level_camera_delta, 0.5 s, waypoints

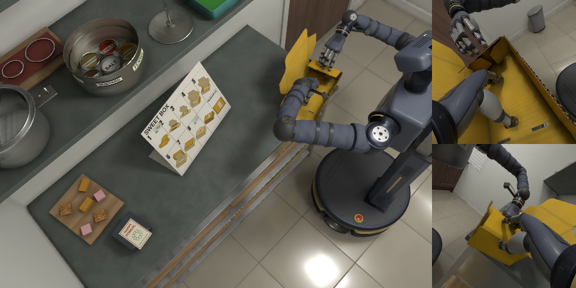R 422 1490 1161, -25 89 -38, -47 -46 -75, 51, tips 15 39 125, 30 103 125, 3 107 125, -13 107 121, -29 103 103. L 323 1556 1033, 4 100 1, -52 3 -85, 96, tips 16 8 122, 21 -105 124, 4 -106 125, -12 -106 122, -28 -104 102. Base. Camera 2392, -8 89 45, 100 9 0

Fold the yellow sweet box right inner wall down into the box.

R499501500500500500498t500500500i500500500m505497501r500499500l500501499 L500507497497500500500t500500500i500500500m500506502r500500500l500500500 B500500500
